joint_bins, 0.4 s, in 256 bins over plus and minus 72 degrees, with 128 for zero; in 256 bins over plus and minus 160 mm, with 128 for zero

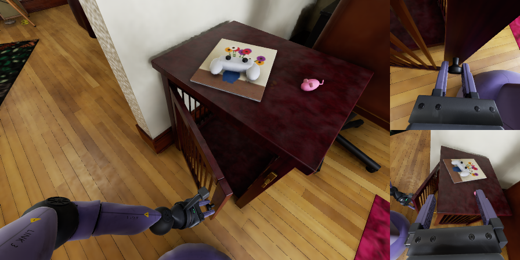R joints 31 60 72 127 -63 100 -22, 303 -282 845, 77 55 -32, 64 -65 40, 68. L joints 59 27 -109 85 -44 -14 -88, 313 -44 331, 28 -73 -63, -92 -40 6, 22. Torso joints 5. Camera 216 -1 907, 58 0 -81, 0 -100 0

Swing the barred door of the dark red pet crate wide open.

128 128 128 128 128 128 128 255 101 157 174 129 105 183 109 0 128
